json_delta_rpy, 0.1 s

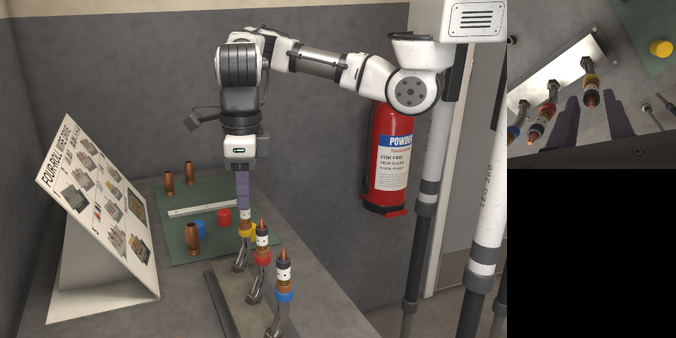R 589 237 181, 0 0 -100, 0 -100 0, 30. Base. Camera 534 868 494, 5 -92 -38, -100 -5 -3

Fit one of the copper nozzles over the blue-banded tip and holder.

{"arm": {"position": {"x": 1.6, "y": -1.1, "z": 17.6}}}
